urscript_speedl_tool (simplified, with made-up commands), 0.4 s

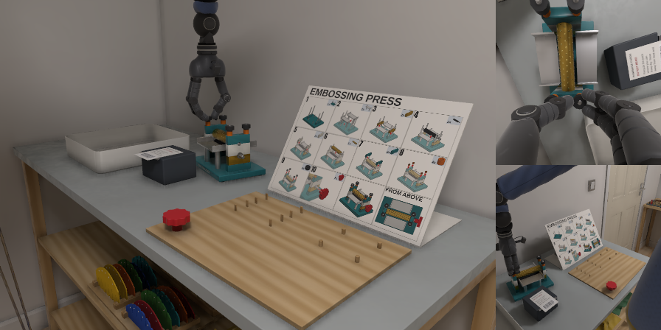R -121 227 1274, 0 100 0, -92 0 -38, 13, tips 0 -19 176, 15 15 177, -15 17 178. Base. Camera 389, 0 29 96, 100 0 0

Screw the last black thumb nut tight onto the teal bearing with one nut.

speedl(in_tool([0.001, 0.003, 0.001, -0.01, 0.00, 1.90]), a=5)
rq_move(254)
set_thumb([0.000, 0.000, 0.000])
set_index([0.000, 0.000, 0.000])
set_middle([0.000, 0.000, 0.000])
set_base([0.000, 0.000, 0.000])
